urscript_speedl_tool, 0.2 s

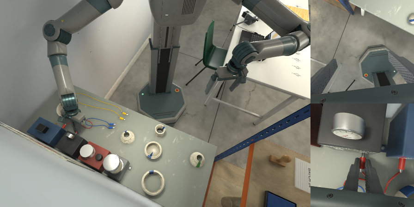R -455 979 348, -13 95 -29, -91 1 41, 13. L 366 698 481, 0 100 0, -99 0 -15, 128. Base. Camera 1034, 3 87 49, 100 -4 0

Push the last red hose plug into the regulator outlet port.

speedl(in_tool([0.039, 0.002, 0.009, 0.00, 0.00, 0.00]), a=5) # right
rq_move(254) # right
speedl(in_tool([-0.002, -0.001, -0.001, 0.00, 0.00, 0.00]), a=5) # left
rq_move(0) # left
set_base([0.000, 0.000, 0.00])
